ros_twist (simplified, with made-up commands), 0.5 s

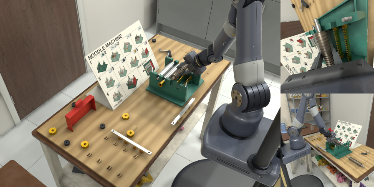R 412 -205 896, 67 -6 -74, -74 7 -67, 33. Base. Camera 46 876 1791, 35 -63 -69, -87 -50 1

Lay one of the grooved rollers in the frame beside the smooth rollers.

twist: {linear: {x: 0.001, y: 0.003, z: -0.012}, angular: {x: 0.00, y: 0.00, z: 0.00}}
gripper: {position: 0.000}
cmd_vel: {linear: {x: 0.000, y: 0.000}, angular: {z: 0.000}}
